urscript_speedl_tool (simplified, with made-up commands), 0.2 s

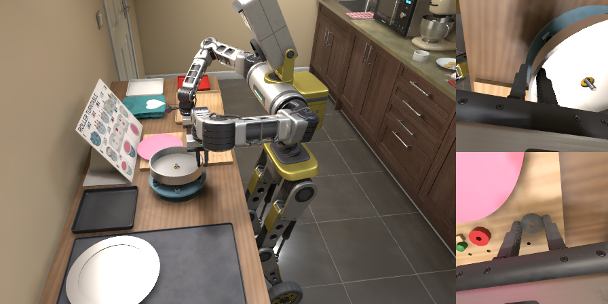R -178 891 1306, 0 100 0, -12 0 99, 35. L -96 818 1010, -1 100 0, -99 -1 -12, 16. Base. Camera 921, 0 60 80, 100 0 0

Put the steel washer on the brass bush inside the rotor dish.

right: speedl(in_tool([0.000, -0.002, 0.000, 0.00, 0.00, 0.00]), a=5)
right: rq_move(182)
left: speedl(in_tool([0.000, 0.000, 0.000, 0.00, 0.00, 0.00]), a=5)
left: rq_move(217)
set_base([0.000, 0.000, 0.00])
